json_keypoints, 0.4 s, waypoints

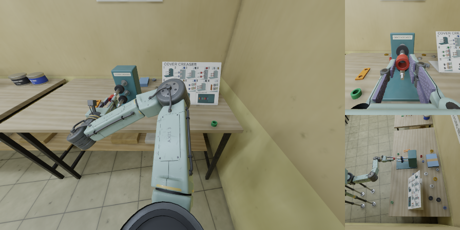R 808 200 170, 98 -20 0, -20 -98 0, 32. Base. Head -12 40. Camera 239 -17 505, 75 -15 -64, -20 -98 0
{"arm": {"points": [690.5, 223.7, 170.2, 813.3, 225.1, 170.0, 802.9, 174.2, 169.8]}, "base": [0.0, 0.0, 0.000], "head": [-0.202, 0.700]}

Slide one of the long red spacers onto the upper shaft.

{"arm": {"points": [701.1, 221.6, 169.7, 822.8, 218.0, 169.6, 814.5, 177.3, 169.4]}, "base": [0.2, -0.1, 0.000]}
